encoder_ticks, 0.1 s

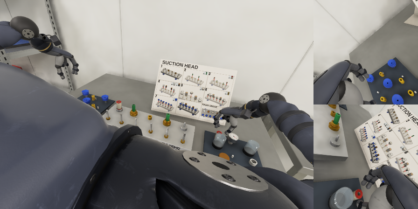R joints 55 63 -55 83 98 -61 -40, 571 -363 70, 0 0 -100, 66 75 0, 33, tips 15 23 124, 24 71 125, 7 71 126, -10 40 66, -22 39 59. L joints 54 78 -39 115 70 -75 33, 507 379 205, 0 0 -100, -100 2 0, 52, tips 15 -13 124, 24 -80 125, 6 -80 125, -10 -40 66, -21 -39 60. Torso joints 706. Base. Camera 20 -189 489, 81 21 -55, 30 -95 8
2672,2770,1425,2996,3158,1351,1598,33,15,23,124,24,71,125,7,71,126,-10,40,66,-22,39,59,2658,2936,1599,3358,2845,1196,2418,52,15,-13,124,24,-80,125,6,-80,125,-10,-40,66,-21,-39,60,706,0,0,2048

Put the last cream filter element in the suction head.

2667,2771,1424,2997,3154,1357,1598,33,15,24,124,24,70,125,7,71,126,-10,40,65,-22,39,59,2658,2936,1599,3359,2844,1195,2418,52,15,-13,124,24,-80,126,6,-80,125,-10,-40,67,-22,-39,60,706,0,0,2048
